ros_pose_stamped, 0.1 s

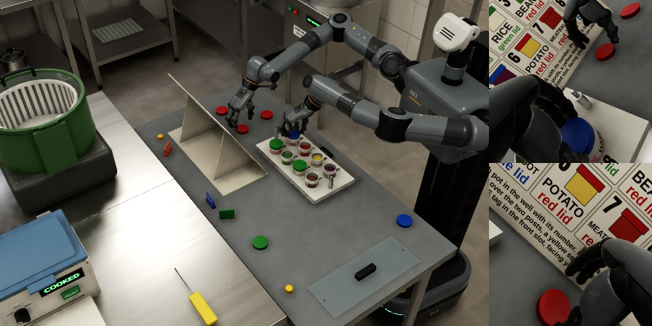R 586 -470 48, 0 0 -100, 96 26 0, 66, tips 16 6 124, 27 88 125, 6 88 125, -13 40 67. L 458 -292 78, 0 0 -100, -94 34 0, 44, tips 17 -15 123, 26 -76 124, 6 -75 125, -14 -43 56. Base. Camera 1240 1019 1349, -29 -67 -68, -90 43 -3
right_pose: {position: {x: 0.5865, y: -0.4700, z: 0.0479}, orientation: {x: 0.607, y: 0.795, z: 0.000, w: 0.000}}
right_gripper: {position: 0.0657}
right_thumb: {thumb_x: 0.0165, thumb_y: 0.0056, thumb_z: 0.1236}
right_index: {index_x: 0.0273, index_y: 0.0877, index_z: 0.1249}
right_middle: {middle_x: 0.0056, middle_y: 0.0880, middle_z: 0.1247}
right_ring: {ring_x: -0.0131, ring_y: 0.0403, ring_z: 0.0666}
left_pose: {position: {x: 0.4579, y: -0.2923, z: 0.0783}, orientation: {x: -0.575, y: 0.818, z: -0.001, w: 0.001}}
left_gripper: {position: 0.0435}
left_thumb: {thumb_x: 0.0165, thumb_y: -0.0153, thumb_z: 0.1235}
left_index: {index_x: 0.0262, index_y: -0.0755, index_z: 0.1244}
left_middle: {middle_x: 0.0056, middle_y: -0.0751, middle_z: 0.1246}
left_ring: {ring_x: -0.0136, ring_y: -0.0430, ring_z: 0.0562}
base: {forward: 0.0000, left: 0.0000, turn_left: 0.000}

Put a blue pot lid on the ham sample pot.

right_pose: {position: {x: 0.5864, y: -0.4697, z: 0.0481}, orientation: {x: 0.607, y: 0.795, z: 0.000, w: 0.000}}
right_gripper: {position: 0.0660}
right_thumb: {thumb_x: 0.0166, thumb_y: 0.0053, thumb_z: 0.1236}
right_index: {index_x: 0.0277, index_y: 0.0878, index_z: 0.1249}
right_middle: {middle_x: 0.0056, middle_y: 0.0882, middle_z: 0.1248}
right_ring: {ring_x: -0.0133, ring_y: 0.0408, ring_z: 0.0664}
left_pose: {position: {x: 0.4581, y: -0.2925, z: 0.0761}, orientation: {x: -0.575, y: 0.818, z: -0.001, w: 0.001}}
left_gripper: {position: 0.0285}
left_thumb: {thumb_x: 0.0174, thumb_y: -0.0244, thumb_z: 0.1225}
left_index: {index_x: 0.0261, index_y: -0.0712, index_z: 0.1240}
left_middle: {middle_x: 0.0056, middle_y: -0.0706, middle_z: 0.1236}
left_ring: {ring_x: -0.0136, ring_y: -0.0430, ring_z: 0.0561}
base: {forward: -0.0001, left: 0.0000, turn_left: 0.000}
